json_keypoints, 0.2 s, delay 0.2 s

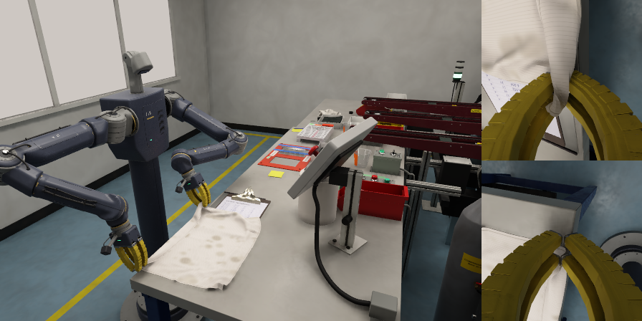R 330 -570 877, 31 -4 -95, -94 12 -31, 2. L 391 -126 888, 47 -6 -88, -87 12 -47, 1. Camera 973 -1339 1661, -29 88 -38, 95 31 -3
{"right": {"points": [292.7, -565.2, 991.4, 340.3, -571.7, 880.9, 319.5, -569.0, 874.0]}, "left": {"points": [335.4, -119.3, 993.8, 382.1, -125.1, 882.9, 400.4, -127.6, 892.8]}}

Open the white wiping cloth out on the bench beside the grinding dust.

{"right": {"points": [294.4, -566.4, 996.4, 340.0, -572.5, 884.8, 317.0, -569.5, 877.9]}, "left": {"points": [338.0, -118.7, 998.6, 380.9, -123.9, 886.1, 399.6, -126.5, 895.3]}}
